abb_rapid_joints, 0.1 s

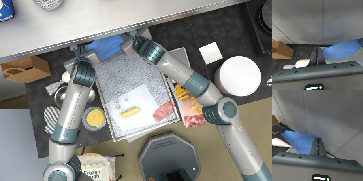R joints 91 -8 -72 35 -121 45 20, 959 148 243, 75 39 -54, 46 -89 0, 4. L joints 101 35 -93 67 65 -64 -131, 917 337 231, 68 12 -72, 18 -98 0, 4. Torso joints 655. Camera 588 154 965, 10 -2 -99, -25 -97 -1
T_ROB_R: MoveAbsJ [91.3,-7.7,-72.3,35.1,-120.6,45.4,19.7], vmax, fine, tool0;
T_ROB_R: g_MoveTo 4.3;
T_ROB_L: MoveAbsJ [101.1,34.8,-93.2,67.2,65.5,-64.5,-131.5], vmax, fine, tool0;
T_ROB_L: g_MoveTo 3.9;
Set_torso [654.9];

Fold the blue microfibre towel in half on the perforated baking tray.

T_ROB_R: MoveAbsJ [93.3,-9.3,-72.2,33.6,-116.2,57.0,18.1], vmax, fine, tool0;
T_ROB_R: g_MoveTo 4.1;
T_ROB_L: MoveAbsJ [100.7,38.2,-93.7,75.9,63.0,-66.0,-126.0], vmax, fine, tool0;
T_ROB_L: g_MoveTo 4.1;
